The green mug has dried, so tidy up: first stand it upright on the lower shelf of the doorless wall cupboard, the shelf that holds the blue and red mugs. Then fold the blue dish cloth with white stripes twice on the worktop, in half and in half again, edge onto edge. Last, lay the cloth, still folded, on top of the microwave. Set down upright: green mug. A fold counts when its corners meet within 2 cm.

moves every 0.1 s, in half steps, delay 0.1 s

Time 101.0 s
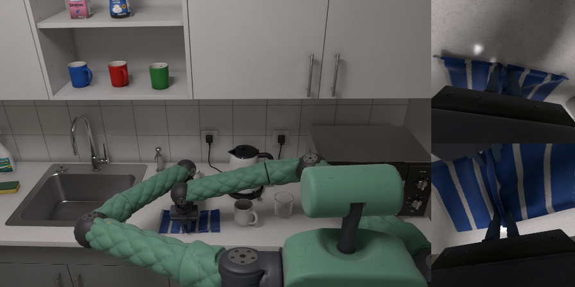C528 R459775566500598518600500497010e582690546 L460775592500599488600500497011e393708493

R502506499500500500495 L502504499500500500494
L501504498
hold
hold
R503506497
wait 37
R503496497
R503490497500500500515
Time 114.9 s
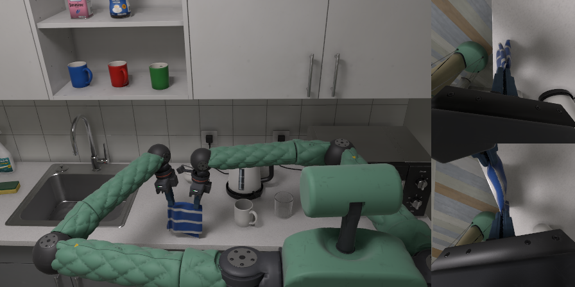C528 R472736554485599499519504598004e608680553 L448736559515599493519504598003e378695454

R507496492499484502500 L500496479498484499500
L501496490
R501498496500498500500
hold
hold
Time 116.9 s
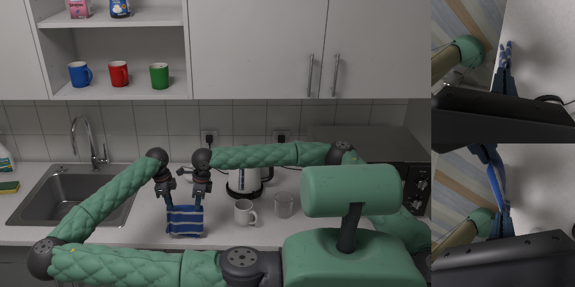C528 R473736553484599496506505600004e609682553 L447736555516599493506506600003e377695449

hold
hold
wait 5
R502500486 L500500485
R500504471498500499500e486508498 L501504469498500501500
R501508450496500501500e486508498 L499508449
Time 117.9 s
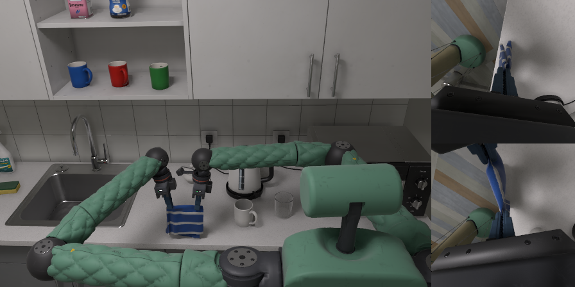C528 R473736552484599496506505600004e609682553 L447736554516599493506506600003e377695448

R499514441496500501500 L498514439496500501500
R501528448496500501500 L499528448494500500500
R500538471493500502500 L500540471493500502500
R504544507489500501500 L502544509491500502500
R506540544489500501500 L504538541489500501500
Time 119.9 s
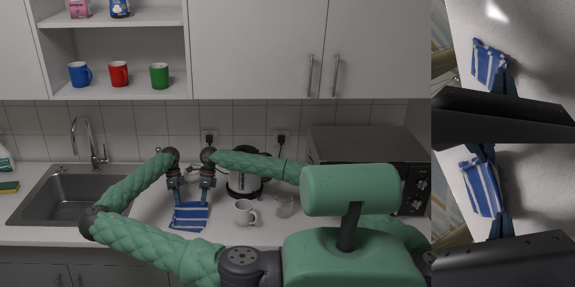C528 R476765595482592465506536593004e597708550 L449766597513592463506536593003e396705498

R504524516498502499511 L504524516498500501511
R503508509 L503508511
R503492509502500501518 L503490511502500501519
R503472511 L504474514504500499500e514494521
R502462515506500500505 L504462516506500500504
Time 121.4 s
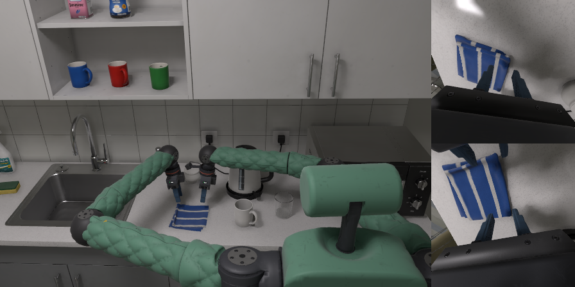C528 R476761601484598492506509599040e602698552 L450761602515598490506509599040e391704491

hold
hold
R502494494 L504494495
R502494494
hold
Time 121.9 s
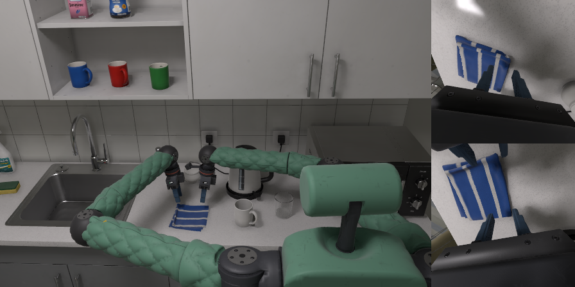C528 R476761600484598492506509599040e602698552 L450761602515598490506509599040e391704490

L501496498
hold
hold
R502496494 L502496494500496500500
R503496490502500501500 L500496492499490502500
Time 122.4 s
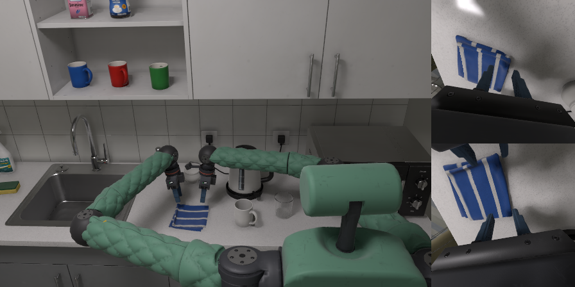C528 R476761600484598492506509599040e602698552 L450761602515598490506509599040e391704490

R501496484 L499496489499482502500
R500498479501500502500 L500496485501476504500
R499498475501500502500 L499496481501468504500
R500500473503500503500 L498496479499464504500
R499500470e492504498 L496496478499462504500e496494493
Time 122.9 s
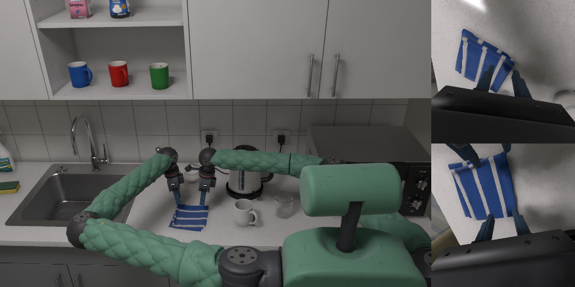C528 R476761596483598493506508600040e604699553 L449761599514599493484509598040e390703487

R499500470503500503500 L496496478498464506500
R498496472 L498494479500464506500
R500498473501500502500 L496496478498464506500
R499500470501500502500 L496496478499462504500
R499500470503500503500 L498496479499464504500
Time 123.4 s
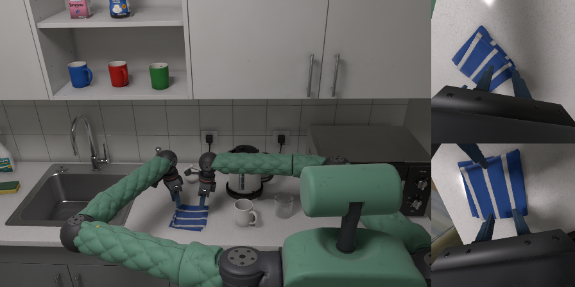C528 R475762589480598496506506600040e607698553 L447761594511599496452508588040e387702481

R499498470 L496496478501462504500
R500498473501500502500 L496496478501464504500
R499498470501500502500 L496496478499464504500
R500500473503500503500 L498496479498464506500
R499500470503500503500e490504499 L496496478498462506500
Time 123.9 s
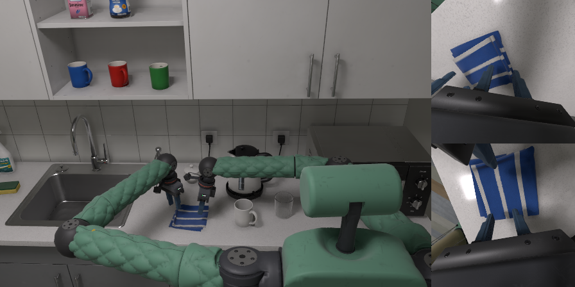C528 R474763582478598498506504600040e609698554 L446761588508600499426506567040e385701476

R499500470 L496496478498462506500e497496495
R496498463503500503500 L496496478499464504500
R495500455505500506485 L499494477501464504492
R494518444 L500508473499464504500
R490526445503500503475 L502512471498464506481
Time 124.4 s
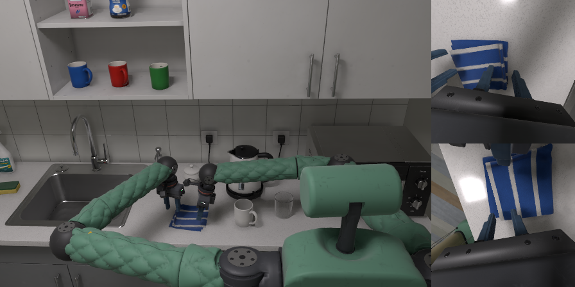C528 R473764572475597501506500600025e611697554 L445762583503600501408503538040e383700472

R489532455 L505520470498466506500
R492530472502500501494 L509522471499472504497
R495522482 L509516478499478502500
R498512487 L507508483499486502500
R500504492
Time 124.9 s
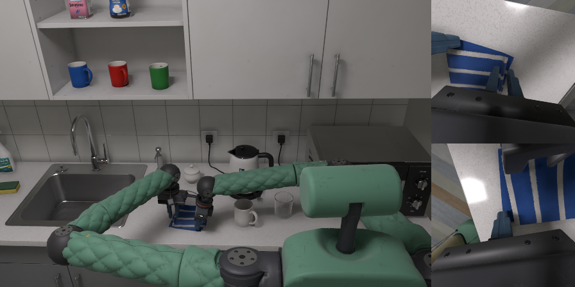C528 R470772564475597503506499600000e610701554 L446767577500600500401500513018e382701468

hold
hold
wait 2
R502498501 L501498498
L500498500
R502498501
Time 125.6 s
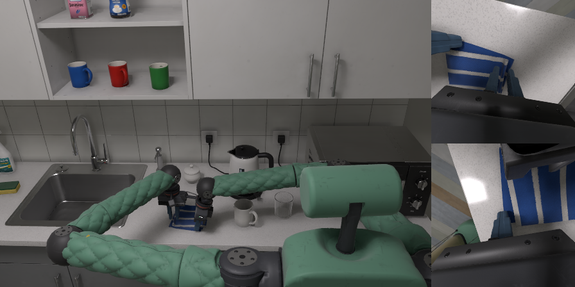C528 R470773564475597502506499600000e609701554 L446767576500600500401500512018e382701468

L502496499
hold
hold
R501500496 L503502497
R501504496499500502500 L503510497
R501506496498500501500 L503518497502498499500
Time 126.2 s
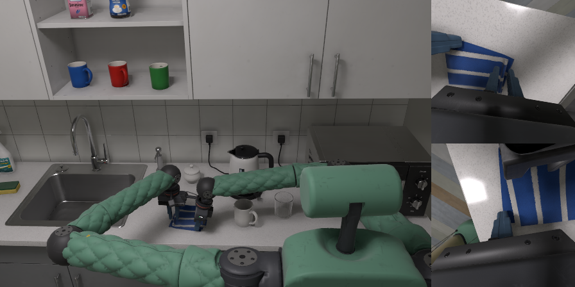C528 R470773564475597502506499600000e609702554 L446768576500600500401500512018e382701468

R503508497 L502520499
R501506496 L503518497
R501504496 L503512497
R501504496 L503506497
hold
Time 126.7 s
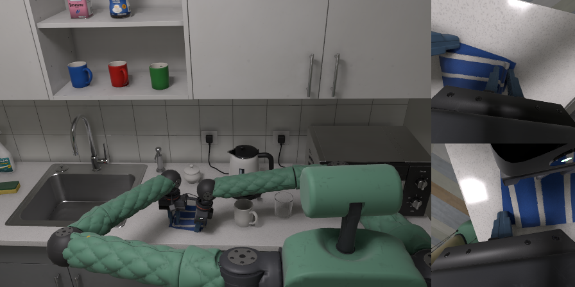C528 R470775564474597501506500600000e609704554 L446773576500600501401500511018e382702468

hold
L501496498500500500482
hold
hold
hold
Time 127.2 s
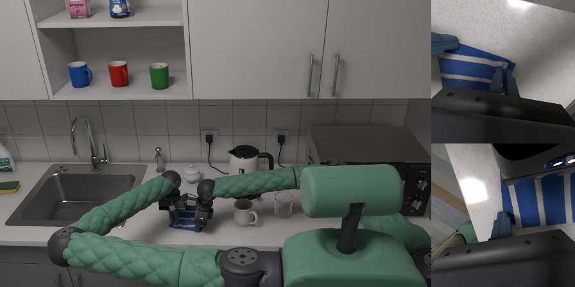C528 R470775564474597502506500600000e609704554 L446773576500600501401500511002e382702468

hold
hold
L499496498499502502500
L497490497499504502500
L492488498499508502500
L489490497500510500500
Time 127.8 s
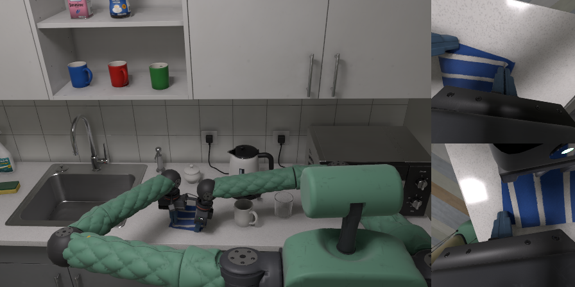C528 R470775564474597501506500600000e609704554 L446772576500600500401500513002e382702468

L487492496500510500500
L485494495500510500500
L486494498500510500500
L490496499500510500500
L494496498
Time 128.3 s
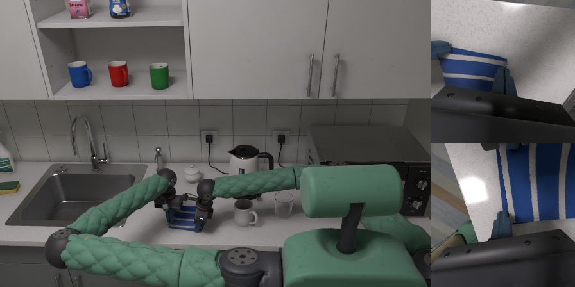C528 R470775564474597502506500600000e609704554 L441771576500600500402500522002e381701465

hold
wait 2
L505500497
L506504495500500500515
L506502495500500500513
hold
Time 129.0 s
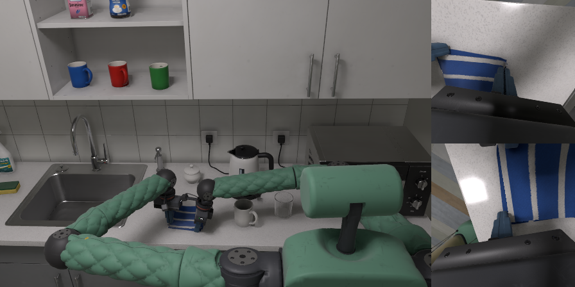C528 R470775564474597502506500600000e609704554 L441772576500600500403500523008e381702465

hold
hold
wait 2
L502484499
R503502497 L502470499500502500504
R504494495 L501454502500506500500
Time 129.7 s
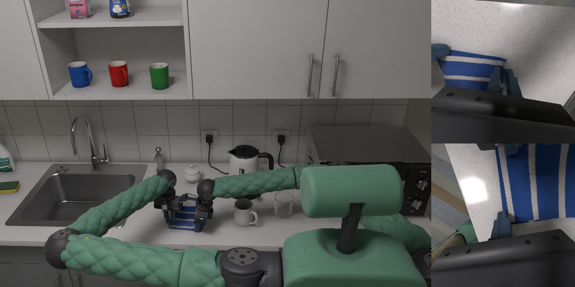C528 R470775564474597501506500600000e609704554 L442771575500600500403500523015e381701465

R504482495e488494498 L504448507500512500500
R504462495 L506460514501522498500
R504448499500500500514 L508480521501532496500
R506448521498502499509 L510494524500536494500
R508456548497504497519 L509496526500538494504
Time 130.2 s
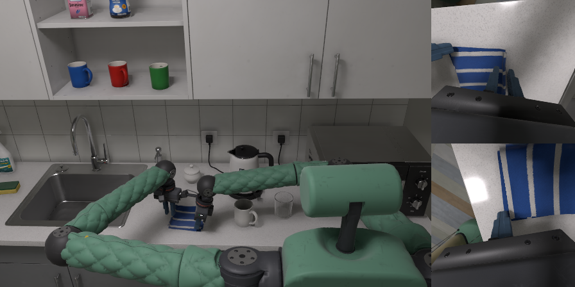C528 R470769563474597501506500600000e610700554 L442763579502600500408502538019e382700467

R510470576495504496500e480500496 L509496526502540494500
R511484589493504496522e468508495 L509496526502538494503
R513488596494506494500e462512493 L508494523502538494500
R515490594494506494507e455512490 L508494523502538494500e512510535
R514490586495504494500 L510494524502538494500e514502538
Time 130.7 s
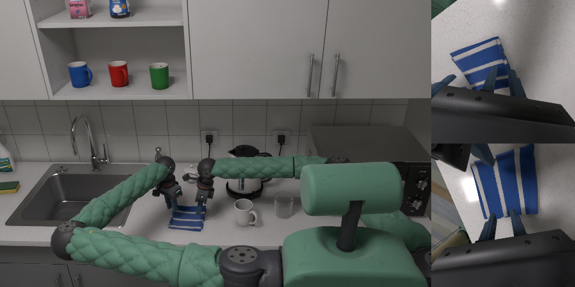C528 R472762583478597497510505599030e608698553 L444762586507600499426506567026e383701473

R511488572495504496503 L510492524501538496504
R509498547 L510498522501538496500
R506494529499502498500 L508494523502538494503
R503494511 L508494523502536494500
R502496501 L508494521502536494500
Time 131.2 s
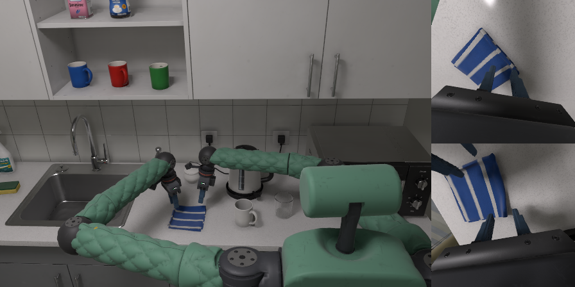C528 R474761600482598493513510599040e601699552 L446762593512599496458509590033e387702481

R503498497502500501500 L510494522501538496500
L508496523499538496505
L508496523500538494500
R501496498 L508496523502538494500
L508494521501534496500
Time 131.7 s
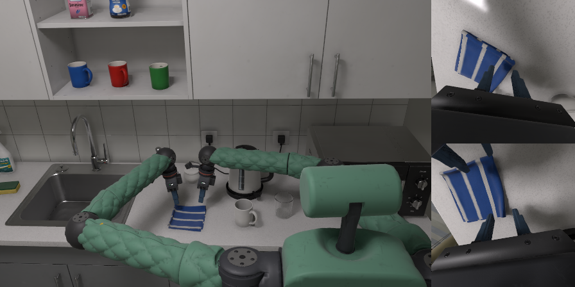C528 R475761601482598494513509599040e601699552 L448762600515598492492510599038e390703488

L507494519501530496500
L506494514501524496500
L505496506501514498505
hold
L502496499
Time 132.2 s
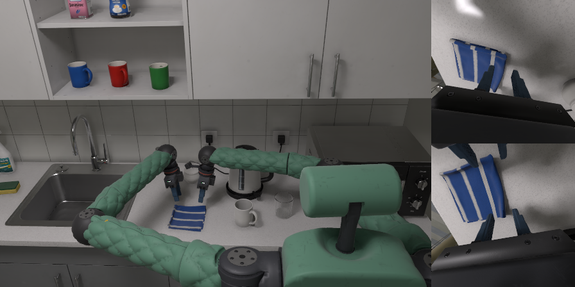C528 R474761601482598494513509599040e601699552 L448762604516598489513509599038e392704492

L501494498500500500497
hold
L502496499
hold
hold
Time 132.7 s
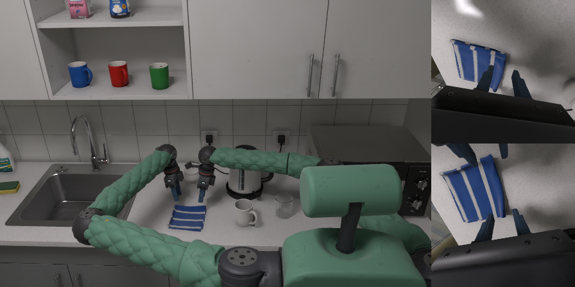C528 R474761601482598494513509599040e601699552 L449761604516598489513509599040e392704492

hold
R502504494 L504504495e507498512
R500516492 L504516493502502501500e506506508
R497534489500502500500 L505532489e505514506
R493546488 L507546485e505518506
R495552488 L504548487500502500500
